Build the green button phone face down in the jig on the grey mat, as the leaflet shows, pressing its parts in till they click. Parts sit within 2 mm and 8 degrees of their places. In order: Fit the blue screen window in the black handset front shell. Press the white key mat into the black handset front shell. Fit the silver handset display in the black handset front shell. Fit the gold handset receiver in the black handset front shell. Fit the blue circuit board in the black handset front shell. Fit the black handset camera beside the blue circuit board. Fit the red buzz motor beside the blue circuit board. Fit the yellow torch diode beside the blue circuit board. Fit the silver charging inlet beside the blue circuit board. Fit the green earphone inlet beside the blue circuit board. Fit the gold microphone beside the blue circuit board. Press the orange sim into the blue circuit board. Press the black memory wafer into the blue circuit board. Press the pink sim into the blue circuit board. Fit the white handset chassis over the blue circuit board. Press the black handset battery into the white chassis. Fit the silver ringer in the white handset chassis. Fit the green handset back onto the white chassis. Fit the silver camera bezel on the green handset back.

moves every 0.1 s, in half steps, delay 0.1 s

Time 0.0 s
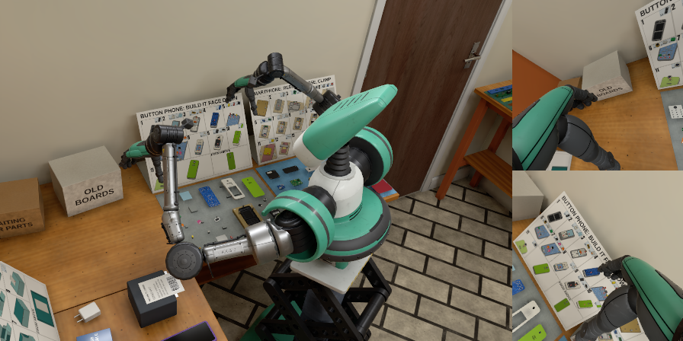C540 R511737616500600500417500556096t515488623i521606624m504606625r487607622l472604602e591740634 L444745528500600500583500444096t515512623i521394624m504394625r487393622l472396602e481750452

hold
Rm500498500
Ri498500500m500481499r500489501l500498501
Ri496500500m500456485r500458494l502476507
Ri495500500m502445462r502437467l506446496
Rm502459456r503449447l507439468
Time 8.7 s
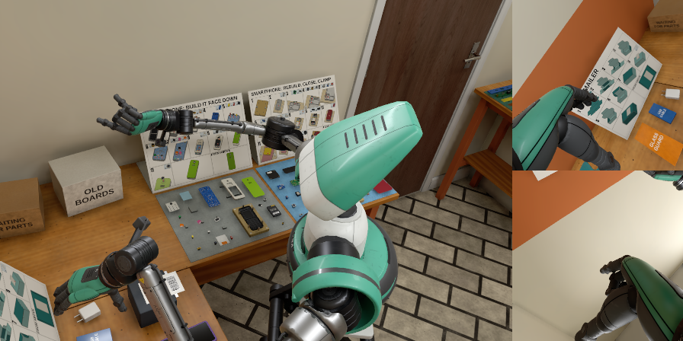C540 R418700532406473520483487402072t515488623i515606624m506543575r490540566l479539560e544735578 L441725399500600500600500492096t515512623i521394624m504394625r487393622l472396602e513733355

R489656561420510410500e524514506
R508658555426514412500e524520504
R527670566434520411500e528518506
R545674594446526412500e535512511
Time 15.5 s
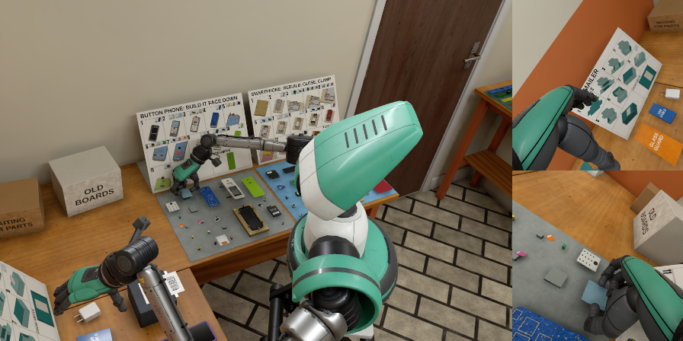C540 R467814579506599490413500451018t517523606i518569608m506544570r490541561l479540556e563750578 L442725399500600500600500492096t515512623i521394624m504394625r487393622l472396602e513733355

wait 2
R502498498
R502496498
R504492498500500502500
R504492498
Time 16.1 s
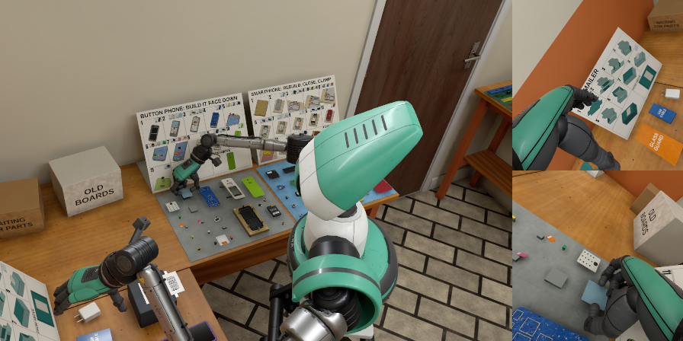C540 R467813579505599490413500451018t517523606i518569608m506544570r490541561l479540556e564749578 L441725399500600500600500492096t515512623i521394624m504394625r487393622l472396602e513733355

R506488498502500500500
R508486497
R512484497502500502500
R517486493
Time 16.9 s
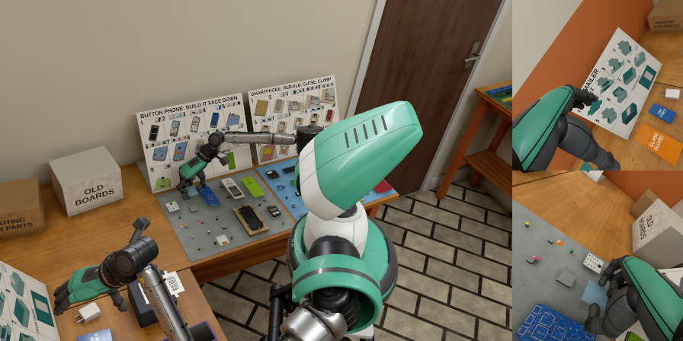C540 R473809577503600492413499451018t517523606i518569608m506544570r490541561l479540556e571743582 L441725399500600500600500492096t515512623i521394624m504394625r487393622l472396602e513733355

R535494487504500502500
R535496487e521440514
R535498483502500500500e528464506
R538500481502498502500e538494499
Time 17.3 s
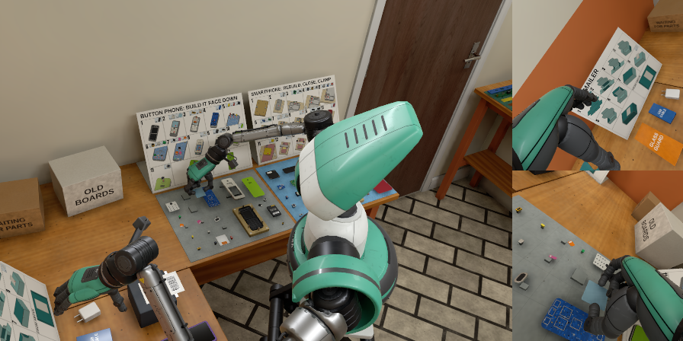C540 R481808574502600495413499451018t517523606i518569608m506544570r490541561l479540556e578729586 L441725399500600500600500492096t515512623i521394624m504394625r487393622l472396602e513733355

R543500483502500502500
R549498486504500500500
R553498486504500500500
R553500484504500502500
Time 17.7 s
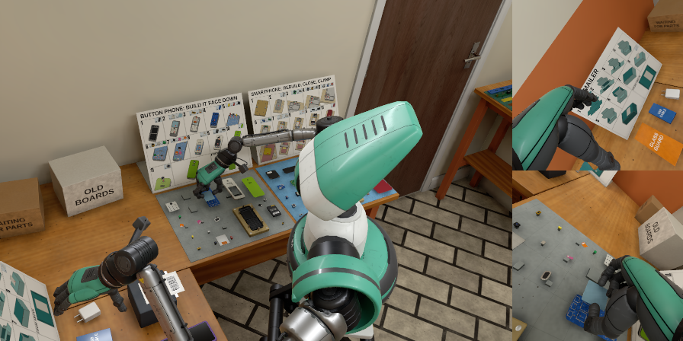C540 R491807571500600498413499451018t517523606i518569608m506544570r490541561l479540556e590736583 L442725399500600500600500492096t515512623i521394624m504394625r487393622l472396602e513733355

R553500482504500502500
R553500482504500500500e567538463
R554500480504500500500e561544456
R551502482504500502500e560544450
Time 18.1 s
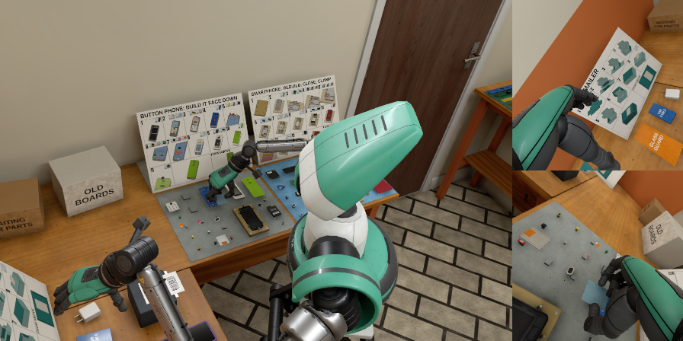C540 R502807567498600501413499452018t517523606i518569608m506544570r490541561l479540556e604744575 L441725399500600500600500492096t515512623i521394624m504394625r487393622l472396602e513733355

R551502482504500502500e556538448
R549502484504500500500e552536448
R545502483504500500500e548534445
R541502485504500500500e540530447
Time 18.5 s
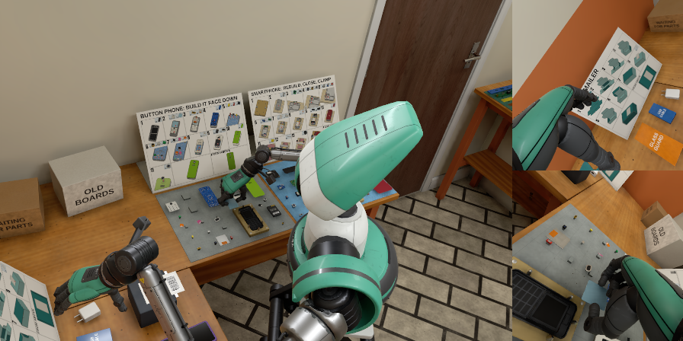C540 R512808564497600504412499452018t517523606i518569608m506544570r490541561l479540556e615751564 L442726399500600500600500492096t515512623i521394624m504394625r487393622l472396602e513733355

R537502487504500502500e536518452
R533504488e531516456
R531504488502500502500e525520454
R527502490502500500500e521520455
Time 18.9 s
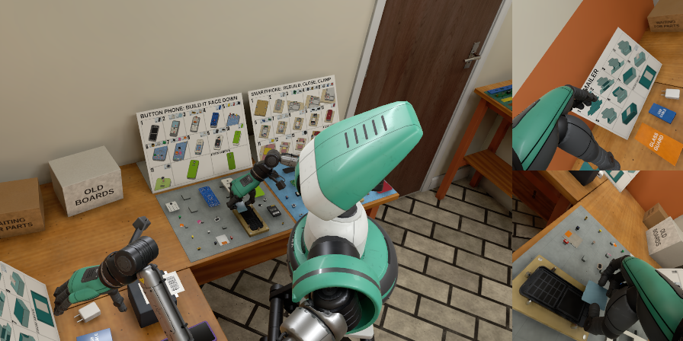C540 R519808562495600506412499452018t517523606i518569608m506544570r490541561l479540556e622756554 L442725399500600500600500492096t515512623i521394624m504394625r487393622l472396602e513733355

R525504492504500500500e519514461
R519504493e515514465
R517506493502500500500e510514469
R512506495
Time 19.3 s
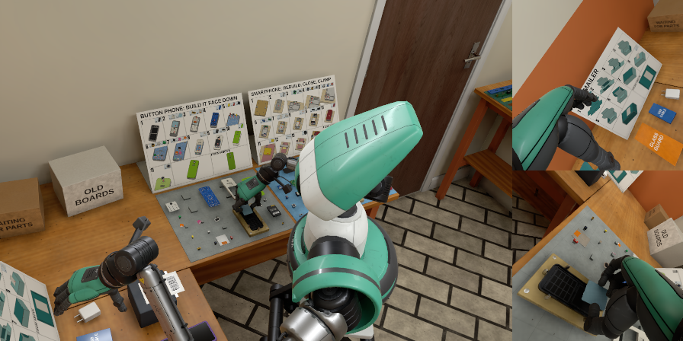C540 R523809560494599509412499452018t517523606i518569608m506544570r490541561l479540556e625759546 L442725399500600500600500492096t515512623i521394624m504394625r487393622l472396602e513733355

R510506497502500500500
R506504498
R504502498
hold
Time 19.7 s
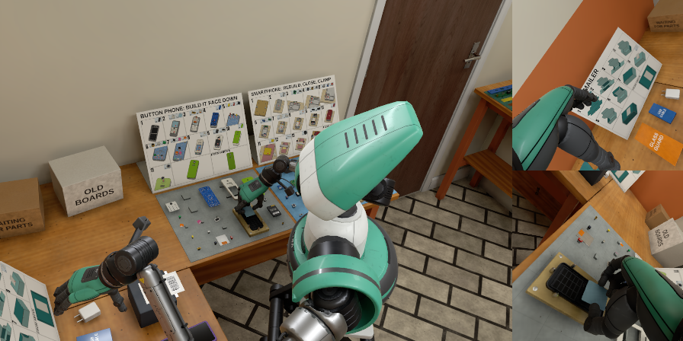C540 R525810560494599509412499452018t517523606i518569608m506544570r490541561l479540556e626759545 L442725399500600500600500492096t515512623i521394624m504394625r487393622l472396602e513733355

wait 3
R500500502500502500500
R500500504
R500504504500502500500
R500508502
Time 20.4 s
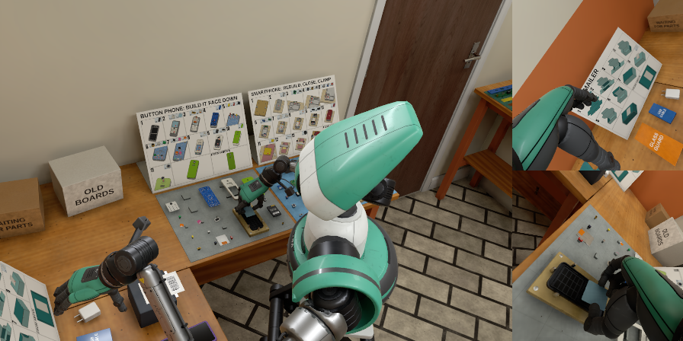C540 R525810560494599509412499453018t517523606i518569608m506544570r490541561l479540556e626759544 L442725399500600500600500492096t515512623i521394624m504394625r487393622l472396602e513733355

R500512500
R500512500
R500510500
R500506500
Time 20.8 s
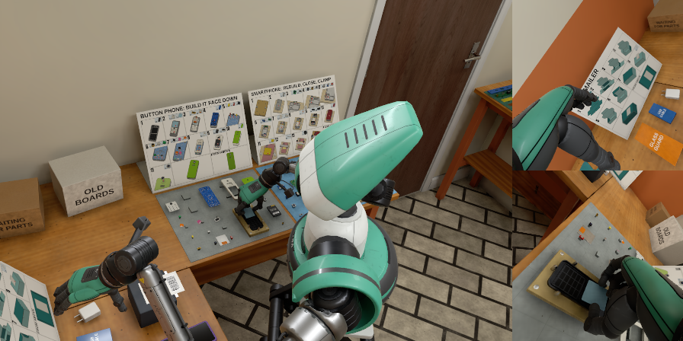C540 R525813560494599509412500453018t517523606i518569608m506544570r490541561l479540556e626759544 L442725399500600500600500492096t515512623i521394624m504394625r487393622l472396602e513733355

hold
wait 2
Rt500501500i500498500
Rt501500500i500499500
Rt500499500i500501500
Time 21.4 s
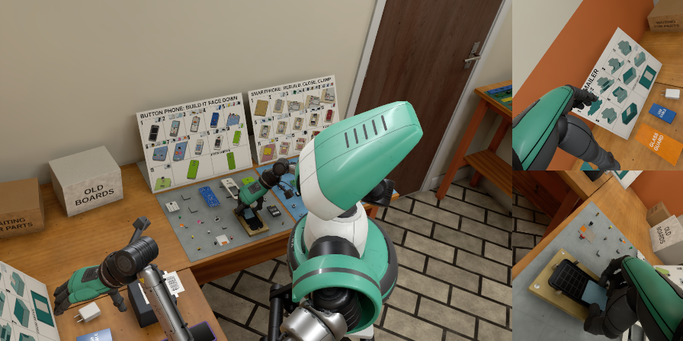C540 R525813560494599509412499453017t517524607i518569608m506544570r490541561l479540556e626759544 L442725399500600500600500492096t515512623i521394624m504394625r487393622l472396602e513733355

Rt500498500i500502500
Rt499497500i500503500
Rt499496500i499504500
Ri499505500m500500501r500500501l500500501
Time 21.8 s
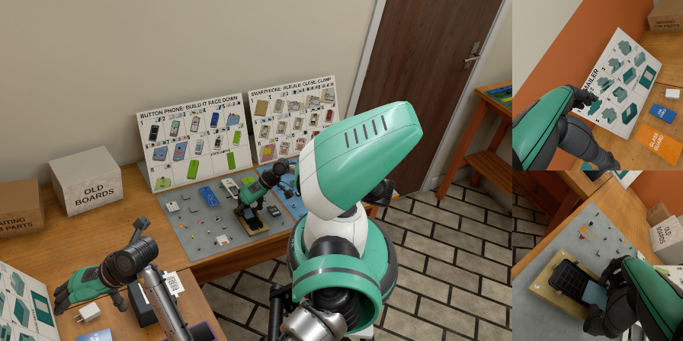C540 R525813560494599509412500453021t517521607i518571608m506544570r490541561l479540556e626759544 L442725399500600500600500492096t515512623i521394624m504394625r487393622l472396602e513733355

Ri499504499m500500502r500500502l500500502
Ri500502499m500500503
Rm500500503r500500502l500500502
R500498500r500500502
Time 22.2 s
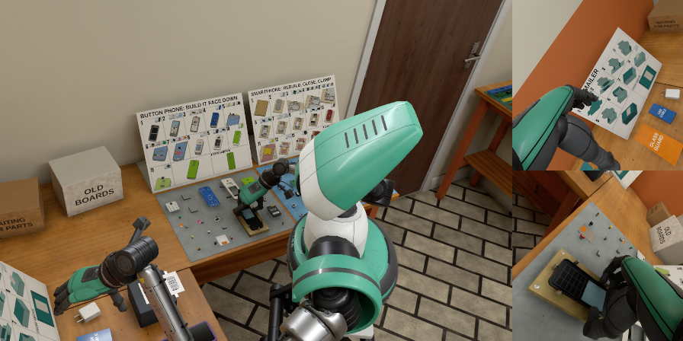C540 R525813560494599509412500453026t516519607i517575607m506543573r490541564l478540558e626759544 L442725399500600500600500492096t515512623i521394624m504394625r487393622l472396602e513733355

R500496500
R500490500r500500502l500499501
R500482500
R500482500
R500490500l501500500
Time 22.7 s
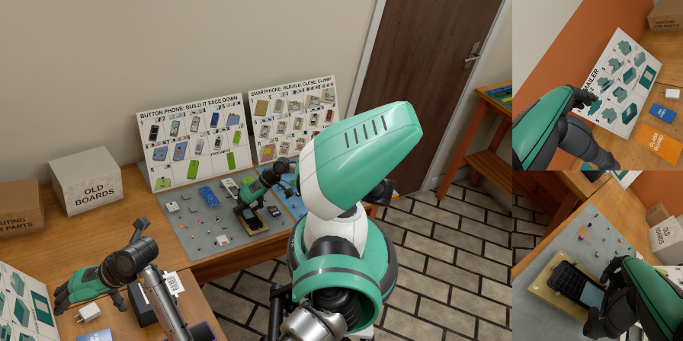C540 R525811560494599510412500453026t516519607i517575607m506543574r490541566l478539559e626759544 L442725399500600500600500492096t515512623i521394624m504394625r487393622l472396602e513733355

hold
hold
R498498506488502495500t500505500i500495500
R493496514475504490500t501511500i501489500
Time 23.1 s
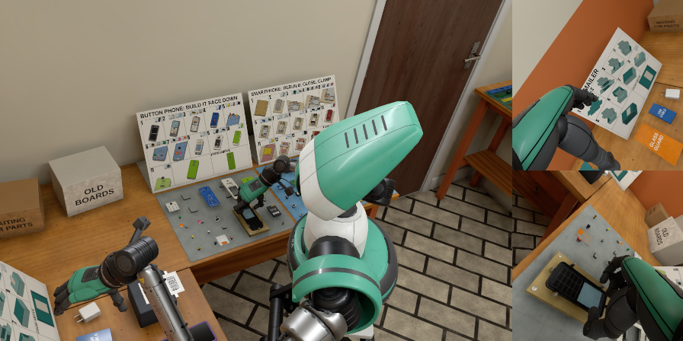C540 R525810560495599509412499453025t516519607i517575607m506543574r490541566l479539559e626759545 L442725399500600500600500492096t515512623i521394624m504394625r487393622l472396602e513733355

R491494517469506488500t501511500i501488500
R489496517471504490500i501493500
R493502510482502495500t500505500i500495500
R498512504492500497500t500498500i500498500
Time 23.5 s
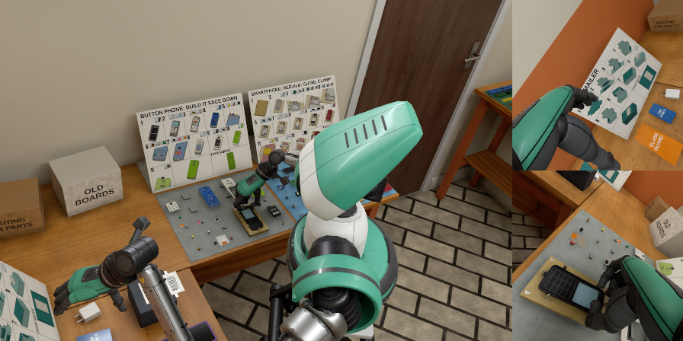C540 R523810563502599489410497456008t517530607i518563608m506543574r490541566l479539559e620760552 L441725399500600500600500492096t515512623i521394624m504394625r487393622l472396602e513733355

R502516500t500500498i501492497m500500498r500500498l500500499
R502516500t500499500i500499500m500500501r500499500l500500501
R500516500t500503500l500500501
R500516500t500504499i500498499m500500501r499500500l500500499
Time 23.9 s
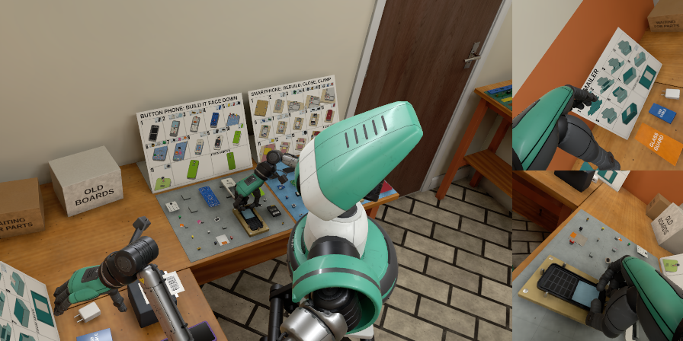C540 R523813563503599487410497456006t517531606i518559607m506543573r490540566l479539559e619761552 L442725399500600500600500492096t515512623i521394624m504394625r487393622l472396602e513733355

R500516500t501509497i502491496m500500497r500500497l500500497
R500518500l501500497
R502518500t500501500i500498500m500500497r500500497l501501497
R506518500500500498500t499497502i499501502m500500497r500500497
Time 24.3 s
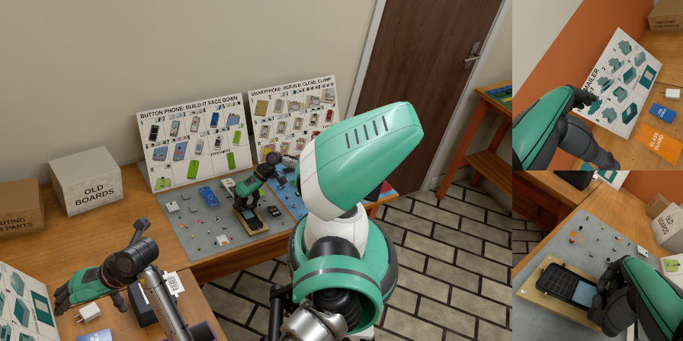C540 R522813563502599487410496456000t519538603i519556605m506543571r490540563l479539557e619761552 L442726399500600500600500492096t515512623i521394624m504394625r487393622l472396602e514733355

Ri499503502m500500497r500500497l500500498
Rm500500497r500501498l500500498
R506514502t499497502i499503502m500501499l500500499
R506508502m500501501r499501501l500500501
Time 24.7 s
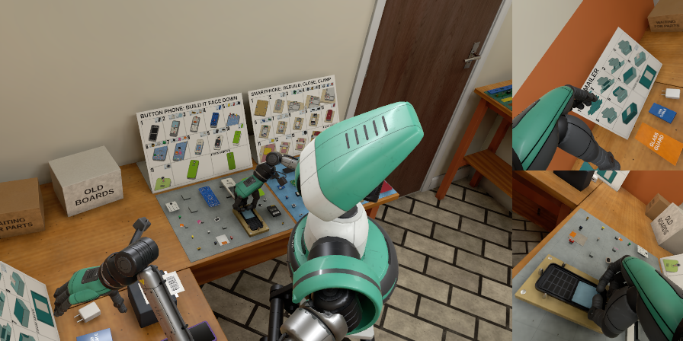C540 R522813563502599487410496456000t518537604i519557605m506543568r490540560l479540554e619761552 L442725399500600500600500492096t515512623i521394624m504394625r487393622l472396602e513733355

R506504502t499496502m500500502l500500502
R504498502t500496501i500502502m500500503r500500502l500499502
R502488500m500500503r500500502l500499502
R502482500t500498501i500501501r500500502
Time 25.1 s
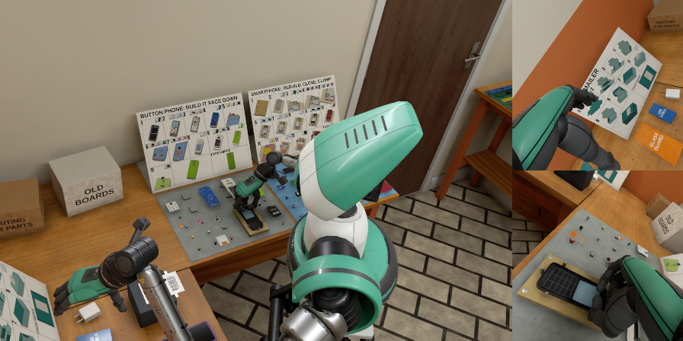C540 R523813563503599487410497456003t517534605i518559607m506544570r490541562l478540556e619761552 L441725399500600500600500492096t515512623i521394624m504394625r487393622l472396602e513733355

R500486500t500500501i499501501m500500502r500500502l500500502
R500494500i499501500m500500502r500500502
Rm500500502r500500502l501500502
Rm500500502r500500502
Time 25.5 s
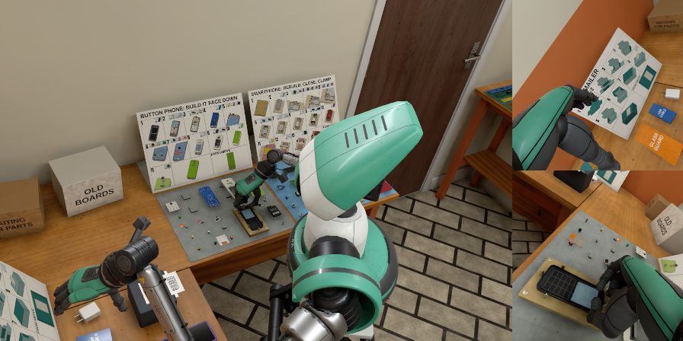C540 R523810563503599487410497456004t517533607i518561608m506543573r490541565l478539559e619761552 L442725399500600500600500492096t515512623i521394624m504394625r487393622l472396602e513733355

R500494500500502500500
R502472500500508500500
R504450500500514500500
R504454500500524498500
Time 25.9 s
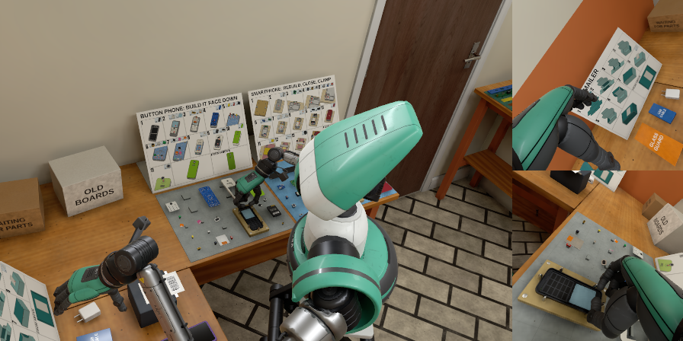C540 R523805563502599487408497461004t518533607i518561608m506543574r490541566l479539559e621760551 L441725399500600500600500492096t515512623i521394624m504394625r487393622l472396602e513733355

R506472500500532498500
R508490501500536498500
R508496501500536498500
R504500500500528498500
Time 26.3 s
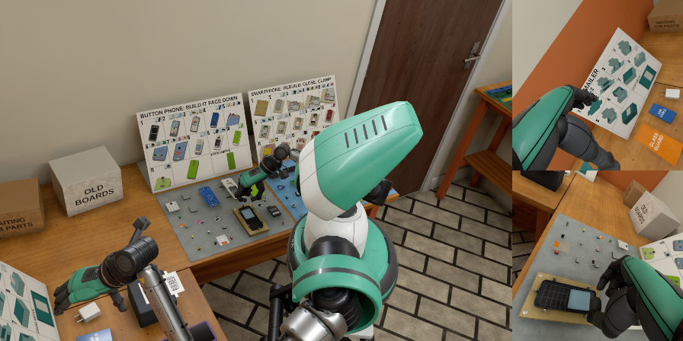C540 R525802563501599487401498484004t518533607i518561608m506543574r490541566l479539559e625760545 L442725399500600500600500492096t515512623i521394624m504394625r487393622l472396602e513733355

R502500500500520498500
R502500500500512498500
hold
hold
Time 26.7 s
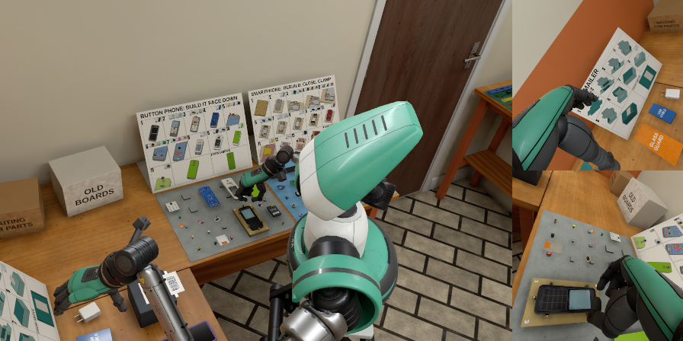C540 R525802563500599487400500495004t518533607i518561608m506543574r490541566l479539559e626760543 L441725399500600500600500492096t515512623i521394624m504394625r487393622l472396602e513733355

hold
Rt504502501i499503502m500500501
Rt524513502i498517510m499500514r500499507l500500501
Rt541530495i501553508m497529546r499507532l500499513
Rt542545482i508572491m496582544r494547553l492521540
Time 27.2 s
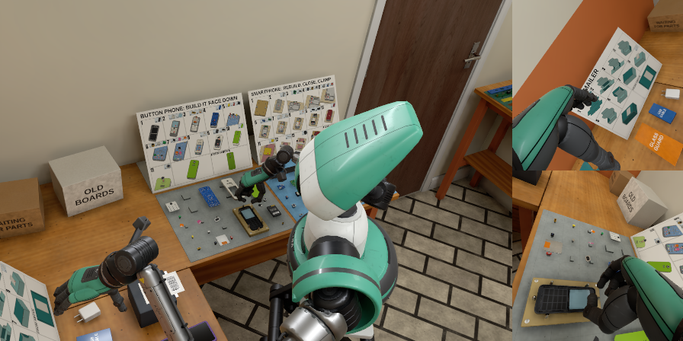C540 R525802563500599487400500494004t541544609i516582619m505545594r489539577l479538563e626760543 L442725399500600500600500492096t515512623i521394624m504394625r487393622l472396602e513733355

Rt522552470i507561479m499602515r494592533l481562538
Rt497545470i508531481m501577486r494591502l480582510
Rt488529479i504510490l488559490
Rt491512491i502499501m501507494l497522488
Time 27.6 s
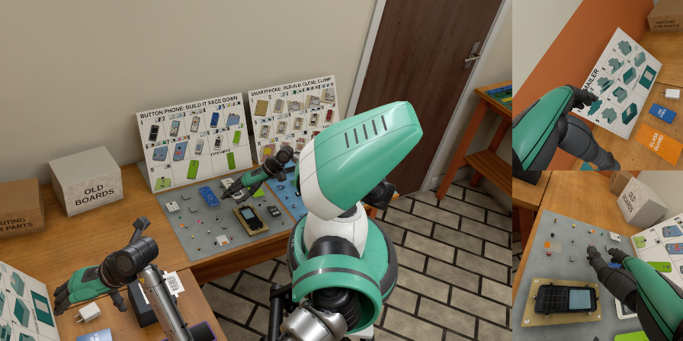C540 R525802563500599487400500494029t560601576i525642599m504646609r483635606l459615593e626760543 L441725399500600500600500492096t515512623i521394624m504394625r487393622l472396602e513733355

Rt498495503i495477519m499479513r500495503l501501499
Rt496478512i491446530m499431515r502454517l503478512
Rt486463513i492418523m501403482r505413497l511443508
Rt473455504i497429508m503423454r507415460l516427478
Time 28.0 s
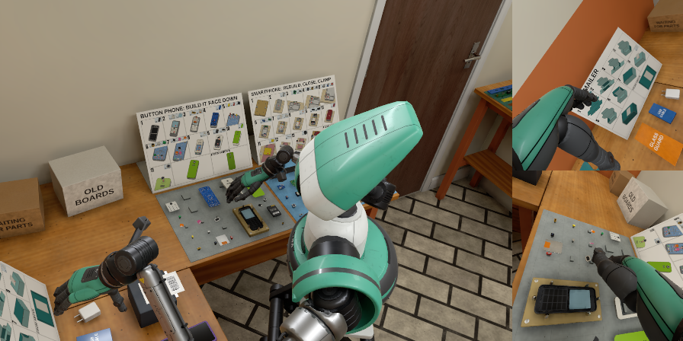C540 R525802563500599487400500494000t551584586i517592628m504578621r485590620l464592603e626760543 L442725399500600500600500492096t515512623i521394624m504394625r487393622l472396602e513733355

Rt471462495i500457497m503465454r505450451l513447458
Rt479475497i501486497
Rt490489496i500496499m500499493r500498491l503498484
Rt494497498r500500494l501500495
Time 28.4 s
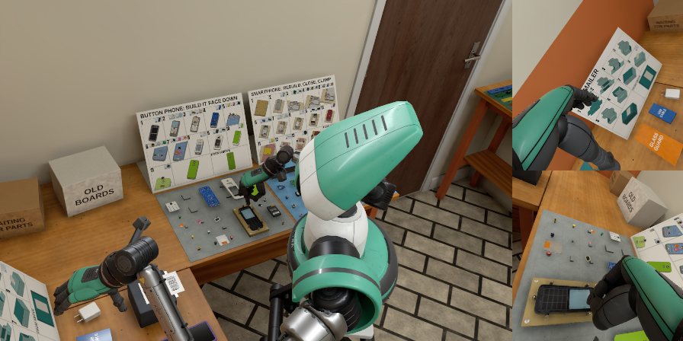C540 R525802563500599487400500494000t523545583i517550625m506543576r490540571l477539562e626760543 L442725399500600500600500492096t515512623i521394624m504394625r487393622l472396602e513733355

R500486500t497499499
R502464502t499499499
R506458504
R508474507t500500498
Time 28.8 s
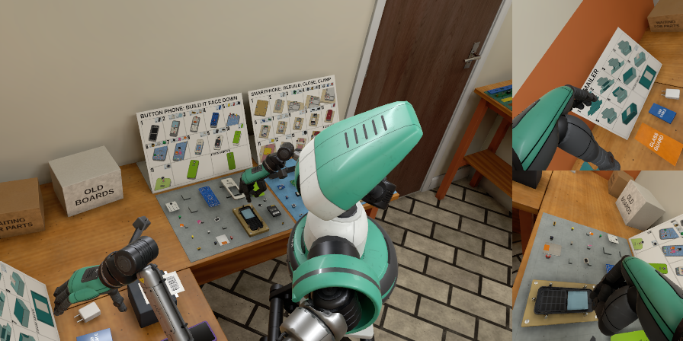C540 R526796564500599487400500494000t521544581i517548625m506543574r490540567l478539560e626759544 L441725399500600500600500492096t515512623i521394624m504394625r487393622l472396602e513733355

R508490507
hold
hold
hold
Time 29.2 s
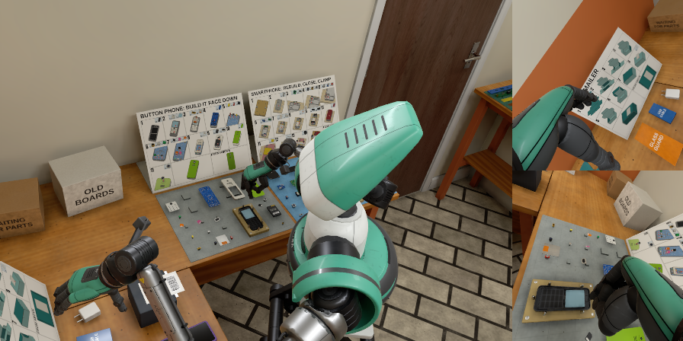C540 R527795564500599487400500494000t521544580i517548625m506543574r490540567l478539560e627759544 L441725399500600500600500492096t515512623i521394624m504394625r487393622l472396602e513733355

hold
R492500497500498502500
R480500495502498504500e493498514
R465500491502496506500e486498525
R451500486502494506500e479500535
R439498482503494510500e469504538
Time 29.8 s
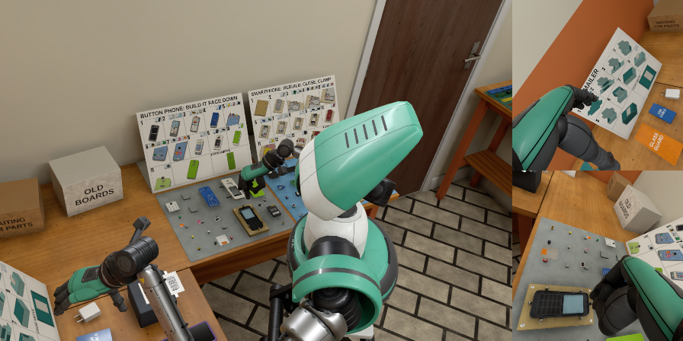C540 R521795563498599488400497492000t521544580i517548625m506543574r490540567l478539560e624759548 L442725399500600500600500492096t515512623i521394624m504394625r487393622l472396602e513733355

R428498475503492512500e465502544
R420496468505490514500e456498551
R413496462505488514500e448494558
R409496453507486517500e441492560
